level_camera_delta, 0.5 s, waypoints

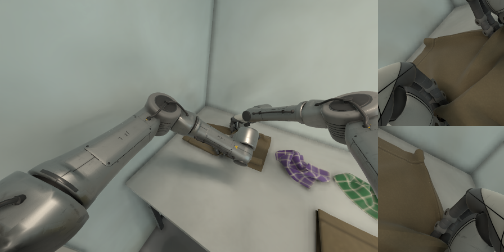R 281 592 644, 0 100 1, -52 -1 86, 23, tips 14 21 134, 25 60 136, 7 61 135, -11 55 132. L 179 592 489, -1 100 2, 52 2 -85, 18, tips 16 -34 134, 25 -68 136, 7 -69 135, -11 -57 132. Base. Head 9 40. Camera 1411, 0 65 76, 100 0 0

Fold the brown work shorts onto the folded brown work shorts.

R501504500500500500487t501502500i500491498m499490500r500497500 L500505498499500500482t501494500i500501499m500503500r500501499 B500500500 E501500
